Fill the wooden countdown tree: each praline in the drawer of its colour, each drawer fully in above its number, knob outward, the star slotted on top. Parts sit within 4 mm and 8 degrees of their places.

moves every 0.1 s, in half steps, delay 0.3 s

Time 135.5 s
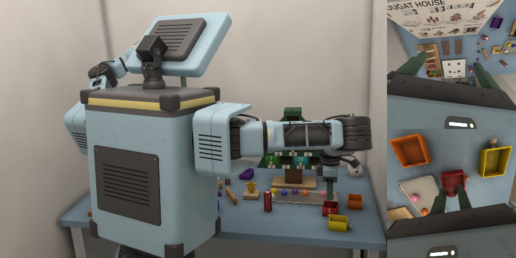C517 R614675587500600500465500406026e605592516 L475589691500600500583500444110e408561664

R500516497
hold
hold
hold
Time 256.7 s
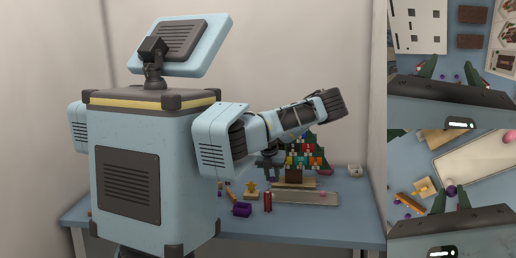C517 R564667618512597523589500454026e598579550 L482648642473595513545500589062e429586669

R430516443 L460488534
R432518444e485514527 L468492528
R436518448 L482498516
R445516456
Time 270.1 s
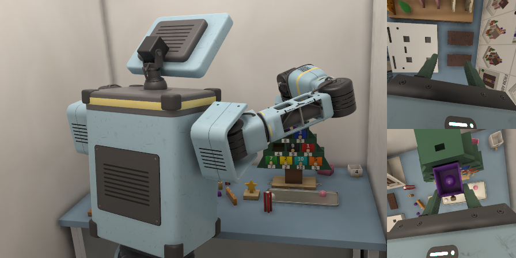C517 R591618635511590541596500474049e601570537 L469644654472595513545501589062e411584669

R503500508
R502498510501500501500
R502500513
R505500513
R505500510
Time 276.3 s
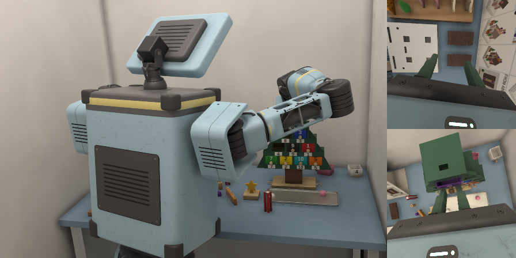C517 R593619644514585551596500473022e601571540 L469644654472595514545501589062e411583669

R500500503
R500500503
R502502504
R502500504
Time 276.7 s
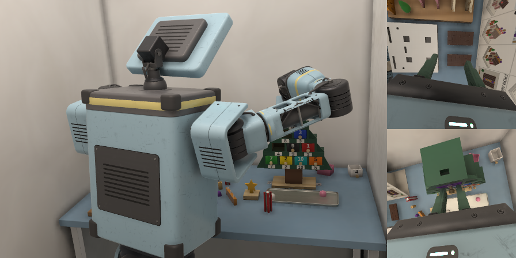C517 R594619645514585551596500473022e600571542 L469644654472595513545501589062e411583669

R502500504
R500500506
hold
R501500501
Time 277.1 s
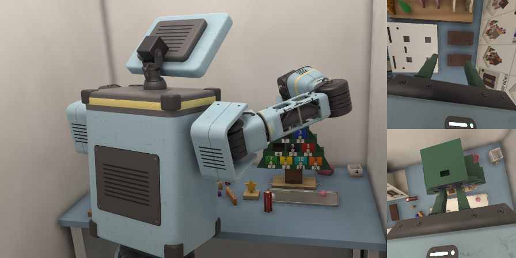C517 R594619646514585551596500473022e600571542 L469644654472595514545501589062e411583669

R501500501
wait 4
R494500486
R489500468501500499540
R489500451500500500540
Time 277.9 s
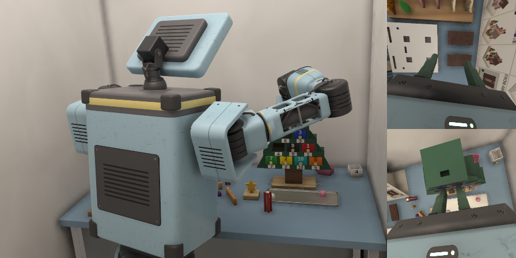C517 R594619646514585551596500473022e600571542 L469644654472595514545501589062e411583669

R490502444499504501540
R501508449496514502500
R514514461493524502500
R522518471492530503500
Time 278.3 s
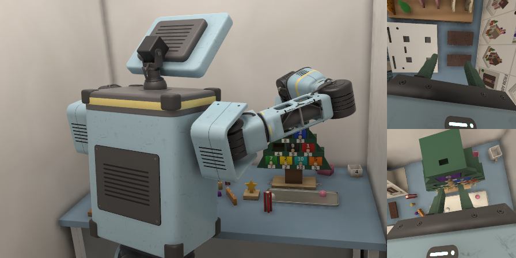C517 R592619638515585551596500472045e602571534 L469644654472595513545501589062e411583669

R523520475490534505500
R525520474490534505500
R525520474492534506500
R523518475492534506500
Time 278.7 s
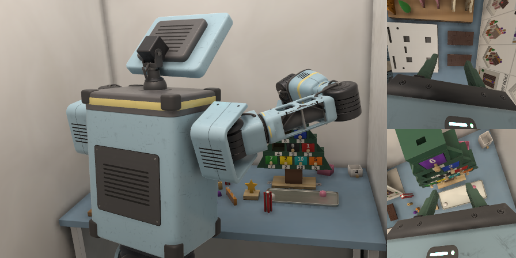C517 R595622630522587543589500455063e603572532 L469644654472595513545501589062e411583669

R523518475490534507500
R523518478492534509500e497496506
R523518478493532507500
R523516478493534507500
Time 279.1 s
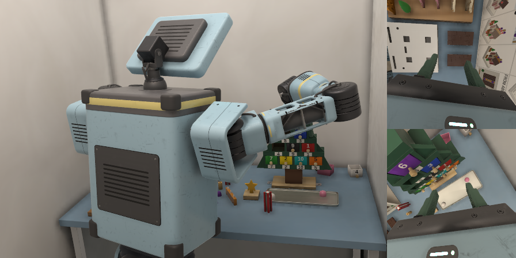C517 R600626624528591531575500434063e603572532 L469644654472595513545501589062e411583669

R523520478493534507500
R526520484495534509500
R528522488495534509500
R531522493496532510500
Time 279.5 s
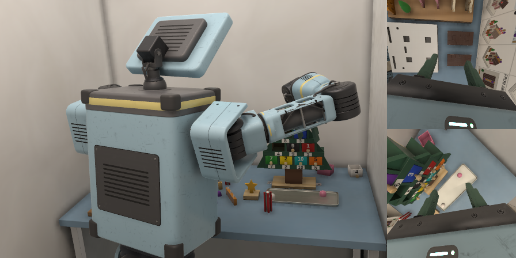C517 R605630620528594519556500417063e603572533 L469644654472595513545501589062e411583669

R531522496496532510500
R532522498496534510500
R533520500498534511500
R534520499499534510500
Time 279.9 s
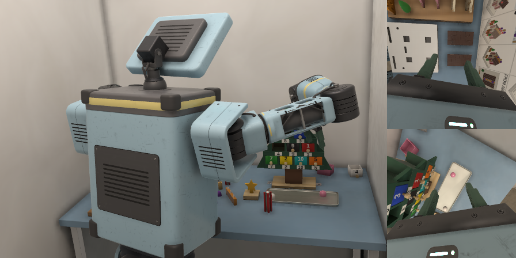C517 R611634617525596509533500406063e602575536 L469644654472595513545501589062e411583669

R531520499499532510500
R532522498500532511500
R534522496500534511500
R534522496502534510500
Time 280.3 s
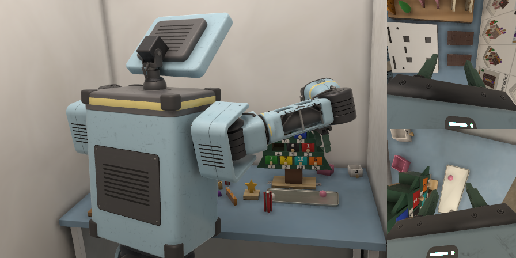C517 R618639617519598502508500400063e602578540 L469644654472595514545501589062e411583669

R531522496502532510500
R528522496502532510500
R528520496503530508500
R527516498503526508500
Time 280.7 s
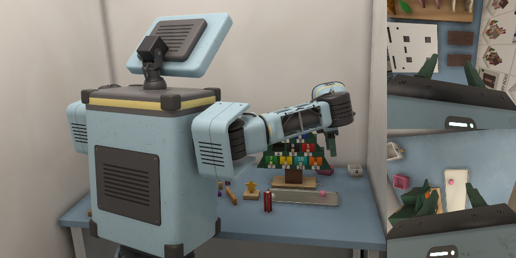C517 R626644616510599499483500401063e601581543 L469644654472595514545501589062e411583669

R523514499503522508500
R518510501503518506500
R516508501503514503500
R508504500501508501500
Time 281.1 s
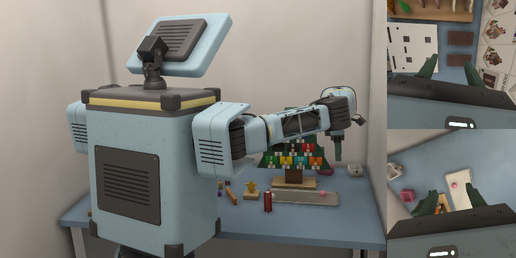C517 R631648615503600499463500407063e600585545 L469644654472595514545501589062e411583669

hold
R500500500
hold
hold
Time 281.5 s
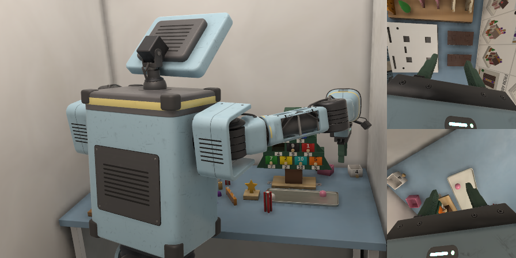C517 R634649615500600500455500411063e600586546 L469644654472595513545501589062e411583669

R501500499 L503500500
R503500494500502500500 B500500502
R505500489 L506500500500502500500 B500500505
R505500486500502500500 L508500500500504500500 B500500506
R507500481500504500500 L511500500500504500500 B500500507
R508500477500504500500 L513500501500504500500 B501499509
R508500474500504500500 L514500500500504500500 B501499511
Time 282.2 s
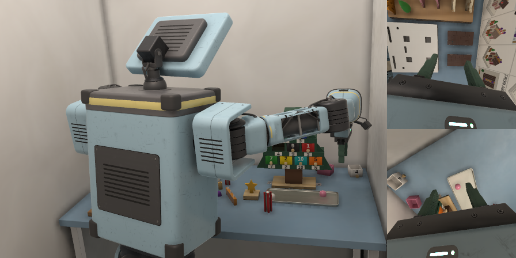C517 R634649615500600500455501411063e601586546 L469644654472595513545501589062e411583668

R510500471500506500500e509490473 L517500500500504500500 B501500513
R512500467500506500500 L520500499500506500500 B500500514
R512498464500506500500 L520500499500506500500 B500499515
R513500460500506500500 L523500499500506500500 B501499517
